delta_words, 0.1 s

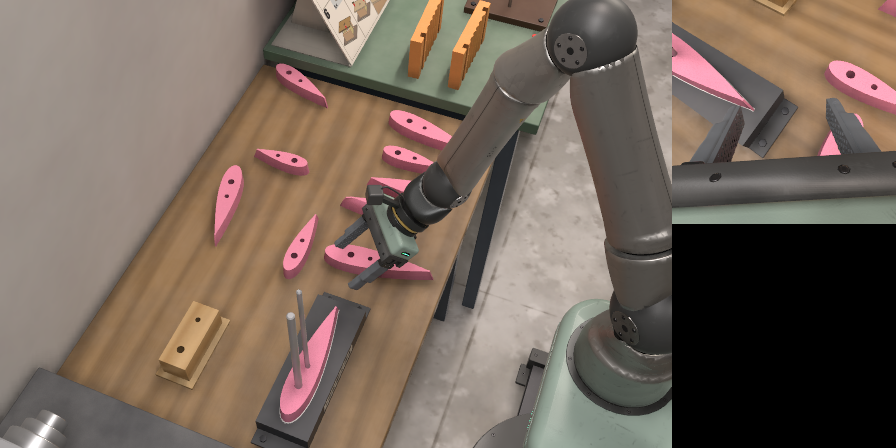R 7 1115 722, -68 71 -19, -27 0 96, 75. Base. Camera 1985, -1 81 58, 100 2 0

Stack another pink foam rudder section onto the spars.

R right 11 down 6 away 16 cw 8
